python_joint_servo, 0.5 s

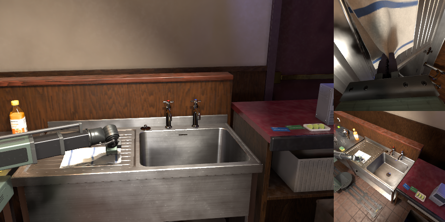R joints 66 88 89 38 -80 14, 401 -512 336, 63 8 -77, 77 9 63, 4. Torso joints 626. Base. Camera -963 -677 966, 95 -8 -30, -9 -100 -1
arm.servo_j([1.149, 0.088, 0.089, 0.664, -1.388, 0.243])
arm.gripper.move(0.004)
torso.move(0.626)
base.move(0.000, 0.000, 0.000)

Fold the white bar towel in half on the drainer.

arm.servo_j([1.149, 0.089, 0.089, 0.663, -1.383, 0.250])
arm.gripper.move(0.000)
